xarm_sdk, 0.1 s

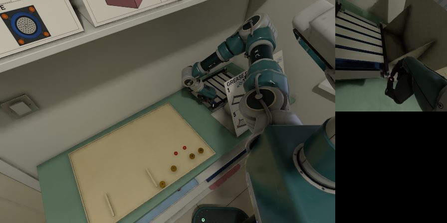R 122 -570 928, 0 0 -100, -100 -8 0, 5, tips 17 32 107, 18 59 108, 7 45 65, -10 42 57, -22 41 53. Base. Camera 259 112 1649, 8 -65 -76, -100 -4 -7
arm.set_servo_cartesian([122.3, -569.7, 928.1, 179.8, -0.1, -85.6])
arm.set_gripper_position(43)
arm.move_thumb(17.5, 32.2, 106.8)
arm.move_index(18.5, 59.4, 107.7)
arm.move_middle(6.7, 44.8, 64.5)
arm.move_ring(-10.3, 41.7, 57.4)
arm.move_little(-21.5, 40.7, 52.5)
base.move(0.0, 0.0, 0.0)

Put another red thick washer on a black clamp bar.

arm.set_servo_cartesian([91.1, -574.0, 923.5, 179.8, 0.0, -88.1])
arm.set_gripper_position(0)
arm.move_thumb(17.6, 35.8, 105.2)
arm.move_index(18.6, 56.6, 105.7)
arm.move_middle(6.8, 44.9, 64.6)
arm.move_ring(-10.5, 41.9, 57.0)
arm.move_little(-21.0, 40.7, 52.6)
